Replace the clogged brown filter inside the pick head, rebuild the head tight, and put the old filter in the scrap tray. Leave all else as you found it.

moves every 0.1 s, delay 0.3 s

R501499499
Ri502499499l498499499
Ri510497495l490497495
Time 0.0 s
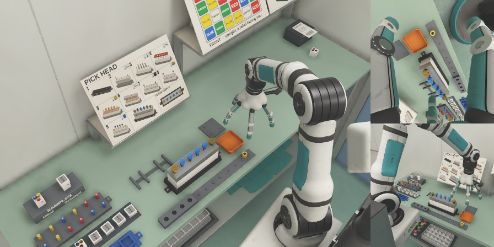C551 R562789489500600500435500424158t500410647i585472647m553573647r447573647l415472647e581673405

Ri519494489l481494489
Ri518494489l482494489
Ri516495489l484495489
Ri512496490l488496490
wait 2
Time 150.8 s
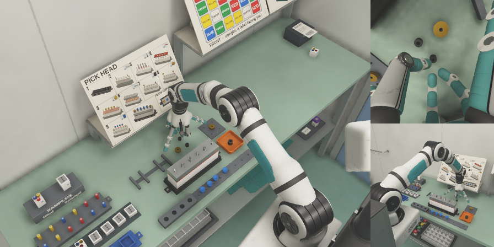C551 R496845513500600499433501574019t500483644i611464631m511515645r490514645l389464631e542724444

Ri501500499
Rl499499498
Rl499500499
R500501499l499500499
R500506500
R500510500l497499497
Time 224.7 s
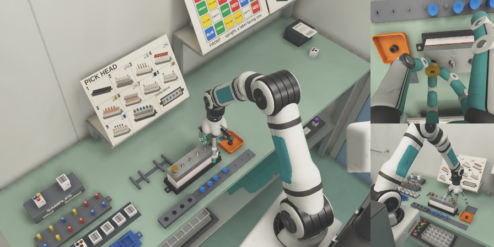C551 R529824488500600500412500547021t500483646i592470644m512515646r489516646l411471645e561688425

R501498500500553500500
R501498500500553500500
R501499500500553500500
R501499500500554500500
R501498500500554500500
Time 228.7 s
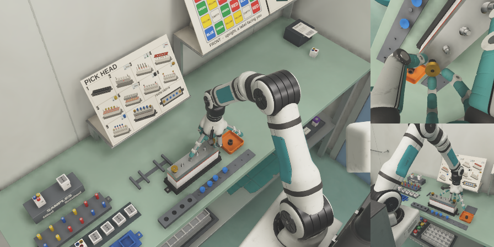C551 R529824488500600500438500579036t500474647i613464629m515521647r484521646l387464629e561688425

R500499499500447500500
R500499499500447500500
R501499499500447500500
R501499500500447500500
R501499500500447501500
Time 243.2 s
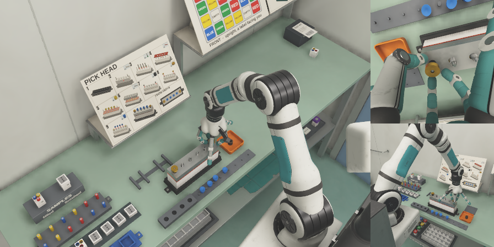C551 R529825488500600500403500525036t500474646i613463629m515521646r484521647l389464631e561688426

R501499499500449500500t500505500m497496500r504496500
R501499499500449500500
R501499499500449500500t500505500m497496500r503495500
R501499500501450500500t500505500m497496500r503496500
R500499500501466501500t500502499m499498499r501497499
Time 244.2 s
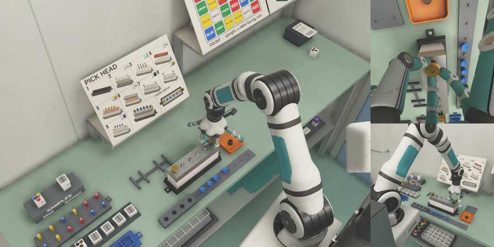C551 R529825488500600500465500406021t500482645i611464631m511515646r488514646l391465633e561688426

R501498499500539499500i494502505m491489492l505502504
R501499499500550499500i494502504l504501503
R501498499500552500500i494502504m490489492l505502503
R501498499500553500500i497501502l502500501
R501499500500553500500i495502503
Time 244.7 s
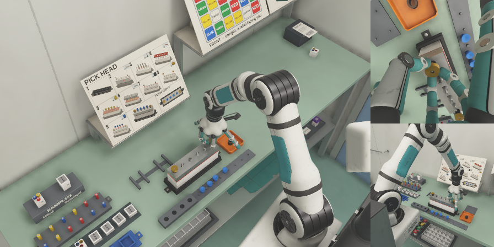C551 R529825488500600500426500433020t500483645i602467639m511515645r489514646l399467639e561688426

R501498500500553500500l503501501
R501498499500553500500
R501499500500552500500i497501502l504502502
R501498500500552500500i497501501l505502503
R501498500500553500500r510488492l506502503
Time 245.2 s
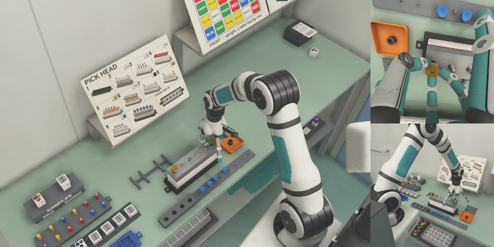C551 R529825488500600500403500525020t500483645i595469643m511515645r489514646l404469642e561688426

R501499500500553500500
R501498500500553500500i497501501m489489492
R501498500500552500500
R501499500500552500500
R501499500500553500500
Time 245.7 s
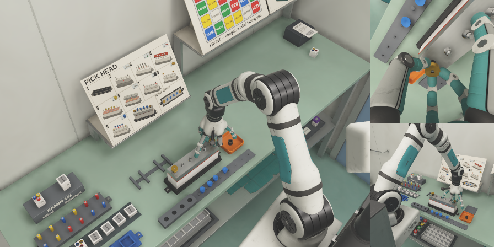C551 R529825488500600500467500594020t500483645i591471644m512515645r489514646l411471645e561688426

R501498500500553500500
R501498500500553500500
R501499500500553500500
R501499500500552500500
R501498500500552500500
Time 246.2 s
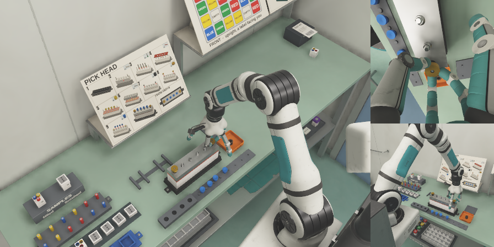C551 R529825488500600499561501580020t500483645i589471645m511514645r489514646l411471645e561688426

R501498500500553500500
R501499500500552499500m488490492
R501499500500537499500
R501498500500516500500
hold
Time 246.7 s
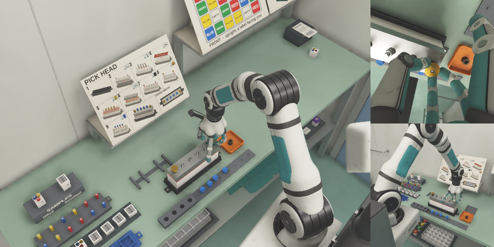C551 R529825488500600499600500494020t500483645i589471645m512514645r490515646l411471645e561689426

R501499500
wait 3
Rm487491492r508487492
Rt500515491m489490492
Rt500507496m494496496r504494496
Rt500499500m500499500r501500500
Rm500501500r500501500
Rm500501500
R501499499t500500499m500501500r500501500
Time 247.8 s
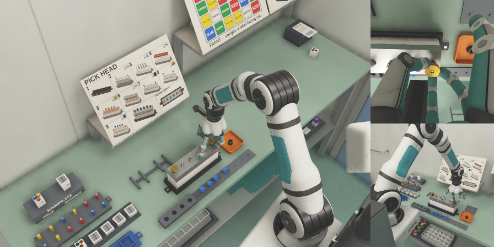C551 R529825488500600499598500481021t500482645i589471645m512515646r490515646l411471645e561689426

Rt500499500m501501500r499501500
Rt500496500m502504500r498503500
Rt500496500r498503499
Ri504499498r498503500l496499498
Rt500498500i513495492r498502500l487496493
Rt500498501i516495491m500501500l484495491
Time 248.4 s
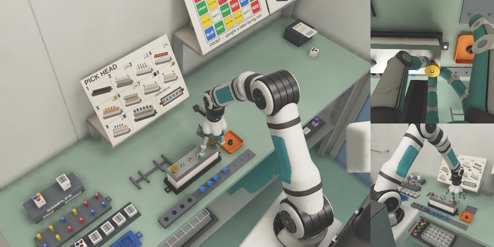C551 R529825488500600499598500481028t500478645i589471645m514517646r488518647l411471645e561688426

Ri515495490m500501500l485495490
Ri512496491m500501501r499501500l490496492
Ri508497493
Ri506498495r499500500l493497493
R501491499500494500500t500501499m499499499r501498499
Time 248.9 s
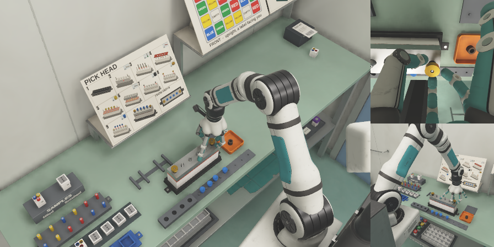C551 R529825488500600499598500481034t500475646i606466635m515520646r486520646l394466636e561688426

R501478499501485500500t500507497i498501502m496494497r504494497l495499496
R503467495501472500500t500502499i499500500m498498499r501499499l495499495
R506462491500458500500t500507497i498501502m496494497r504495497l497500498
R509465487500451500500t500511495i495502504m493491495r506492496l501500501
R511473483500450500500t500513494i494502505m493490494r507490495l505501504
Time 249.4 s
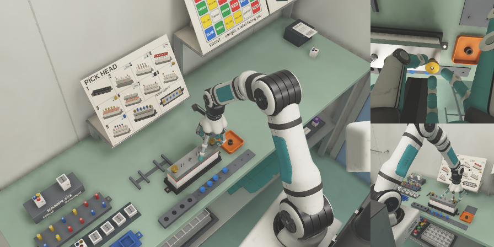C551 R529819488500600500600500496028t500478645i612464630m513518645r487518645l391465633e563684421

R513484481499449500500t500493504i502499498m504505503r497505503l497499497
R514496479499449499500r494508505
R514508478500449499500
R514520478500449500500m503505502
R513531480499450500500
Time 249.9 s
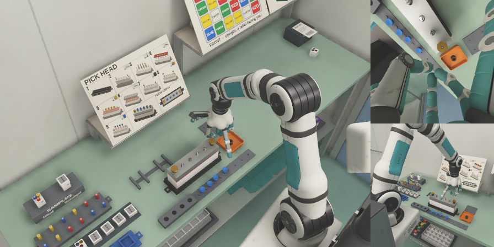C551 R534805480500600500564500577016t500484643i609465633m510513643r490513643l392465633e570676409

R512542483499451500500
R509550486500454500500
R507554490500459500500
R505551493500466500500
R503540497500475500500
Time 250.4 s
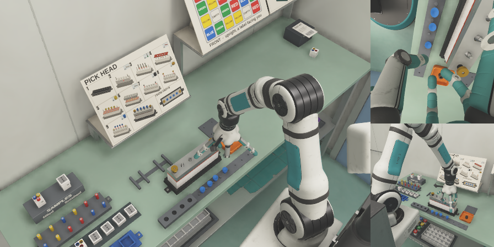C551 R541821470500600500476500597033t500476647i612463630m514520646r486519647l387464629e568680415

R501526498501484500500
R501512499501493501500
hold
R501499499500500500500
hold
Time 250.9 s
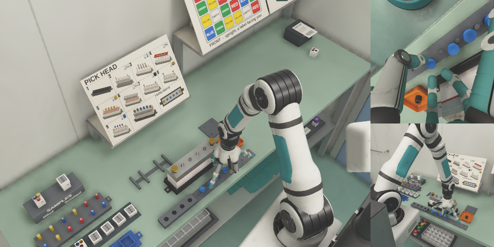C551 R542843467500600500433500575033t500476647i612463630m514520646r486519647l387464629e562689427

hold
R501496502
R501493505
R502496506
R502502504
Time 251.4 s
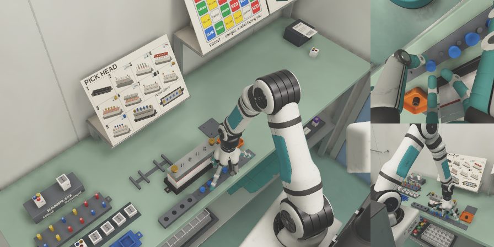C551 R542843467500600500433500574033t500476647i612463630m514520646r486519647l387464629e562689427

R501504502
hold
hold
hold
R501504499
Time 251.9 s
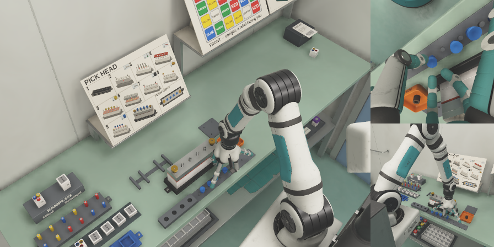C551 R543843470500600500433500574033t500476647i612463630m514520646r486519647l387464629e562689428

R501509499
R501510500
R501508500t500502500m499499500r501499500
R501507499t500505500m497496500r503496500
R501505499t500509500m495493500r505493500
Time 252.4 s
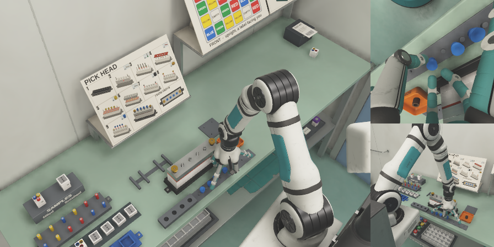C551 R543846470500600500433500574033t500476647i612463630m514520646r486519647l387464629e561691430

R501502499t500510500m494491500r506491500
Rt500505500m497496500r503495500
Rt500501499m499499499r501499499
Rt500510494i498501502m495494495r505493495l502501502
Rt500518488i494502505m491487490r510487490l506502505
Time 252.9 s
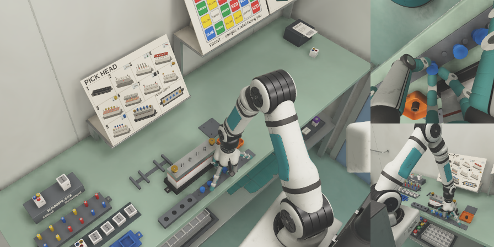C551 R543848470500600500433500574018t500483648i612463630m510514648r490514648l387464629e561693431

Rt500523485m488483488r513483487
R500498500i494502505l506502505
R500493500i494502505r511484488l506502505
R500485500t500519487i494502505r510485489l506502505
R499474500i494502504r509485489l506502504
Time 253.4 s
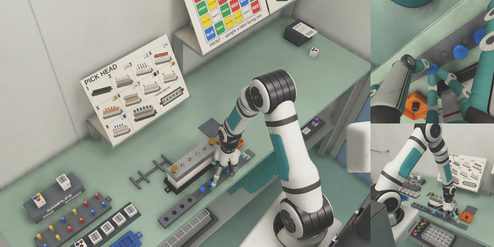C551 R543848470500600500433500574012t500487645i607465634m509512645r492512646l393466634e561693431

R496464502i494502504l507502504
R491457505i494502504m489486490l507502504
R486454508i493502504l507502504
R479457513l507502504
R472463516
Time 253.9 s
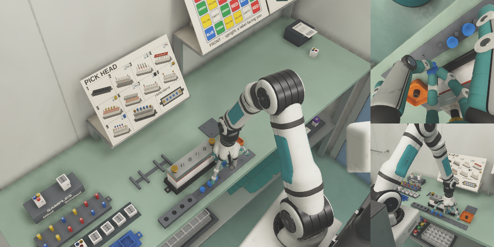C551 R541833471500600500433500574011t500488645i598468641m508511645r493511645l402469641e564684422

R470473518i497501502l505501502
R471483517i497501502m490486489
R478492513
R486498508i499500500
R493501504
